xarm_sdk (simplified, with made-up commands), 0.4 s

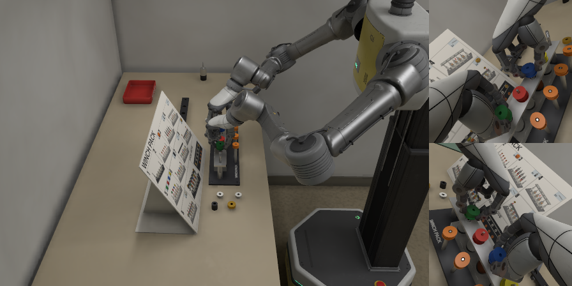R 598 -22 109, 0 0 -100, 86 50 0, 20, tips 16 33 134, 25 69 135, 6 69 135, -11 44 64. L 598 91 109, 0 0 -100, -87 49 0, 19, tips 16 -32 134, 26 -66 135, 7 -68 135, -11 -44 63. Base. Camera 582 1278 988, 3 -80 -59, -100 -3 0
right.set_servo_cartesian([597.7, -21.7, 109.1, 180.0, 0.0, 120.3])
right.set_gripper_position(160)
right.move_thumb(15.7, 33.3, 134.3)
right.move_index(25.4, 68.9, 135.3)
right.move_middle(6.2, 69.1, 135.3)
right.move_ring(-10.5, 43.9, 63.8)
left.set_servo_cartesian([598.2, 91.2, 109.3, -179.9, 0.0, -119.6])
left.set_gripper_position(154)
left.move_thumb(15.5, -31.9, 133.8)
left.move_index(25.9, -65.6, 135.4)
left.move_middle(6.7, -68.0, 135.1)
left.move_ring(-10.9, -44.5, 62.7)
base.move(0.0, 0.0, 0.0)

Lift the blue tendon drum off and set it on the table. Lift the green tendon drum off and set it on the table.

right.set_servo_cartesian([597.6, -21.1, 145.2, 180.0, 0.0, 120.3])
right.set_gripper_position(38)
right.move_thumb(15.7, 44.3, 131.3)
right.move_index(24.7, 63.9, 134.3)
right.move_middle(6.1, 62.1, 132.3)
right.move_ring(-11.5, 45.7, 60.9)
left.set_servo_cartesian([598.1, 91.6, 145.8, -180.0, 0.0, -119.6])
left.set_gripper_position(30)
left.move_thumb(16.5, -44.9, 130.8)
left.move_index(24.6, -58.9, 133.4)
left.move_middle(6.5, -62.2, 133.0)
left.move_ring(-10.9, -47.2, 59.9)
base.move(0.0, 0.2, 0.0)
